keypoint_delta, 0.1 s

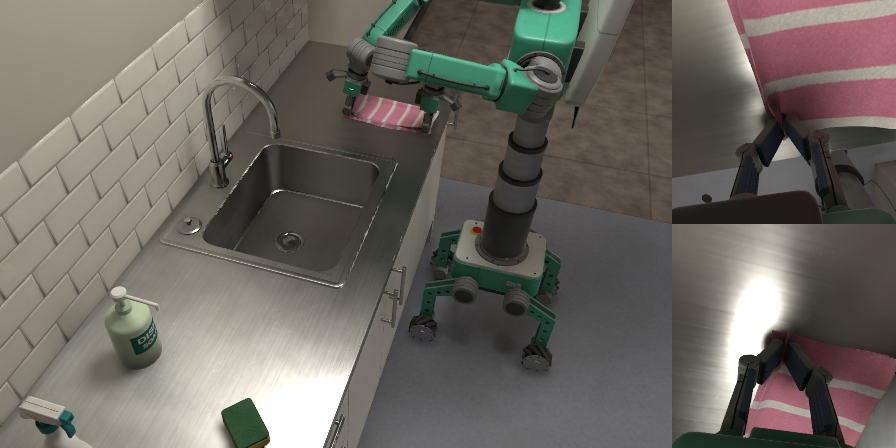R 33 1107 1710, -19 98 7, 32 0 95, 3. L 277 1111 1614, -6 100 2, 32 0 95, 4. Base. Camera 1124, 0 69 73, 100 1 0

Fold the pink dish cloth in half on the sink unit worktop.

R500500500501500504498500496 L500501500499501496502501505 B500500500
